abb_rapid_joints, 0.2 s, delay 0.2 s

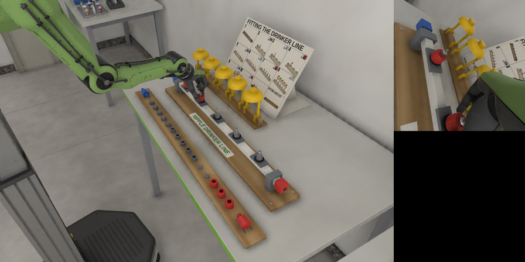R joints 18 -7 63 -41 -38, 588 -91 102, 16 -25 -95, 85 53 0, 18, tips 15 23 124, 15 70 125, 7 43 74, -10 40 66. Torso joints 937. Base. Camera -48 -939 786, 45 63 -63, 78 -62 -7
MoveAbsJ [17.9,-7.1,62.5,-40.8,-37.8], vmax, fine, tool0;
g_MoveTo 18.4;
Set_thumb [15.3,23.5,124.0];
Set_index [15.5,70.5,125.4];
Set_middle [6.6,43.4,74.1];
Set_ring [-9.9,40.1,65.6];
Set_torso [936.7];
Set_base [0.0,0.0,0.0];

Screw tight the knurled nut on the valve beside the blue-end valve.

MoveAbsJ [15.0,-7.9,64.0,-35.0,-51.4], vmax, fine, tool0;
g_MoveTo 18.5;
Set_thumb [15.4,24.1,124.0];
Set_index [15.4,69.8,125.4];
Set_middle [6.5,43.3,74.1];
Set_ring [-9.9,40.3,64.9];
